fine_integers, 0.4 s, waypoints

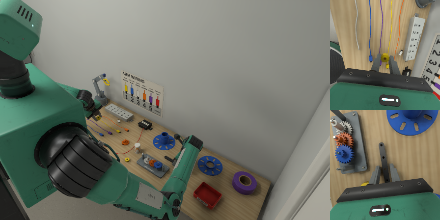R 625 -122 15, -6 41 -91, 99 13 0, 28. L 479 400 109, 38 14 -92, 92 -1 38, 25. Base. Camera -59 -610 970, 61 53 -59, 68 -73 5
62547,-12247,1504,-18408,-21063,-3923,2839,47860,39968,10897,20378,20833,5537,2467,0,0,0

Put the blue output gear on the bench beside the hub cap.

62530,-12230,2958,-18465,-21020,-3908,2854,47879,39968,10895,20380,20834,5538,1218,-7,4,2
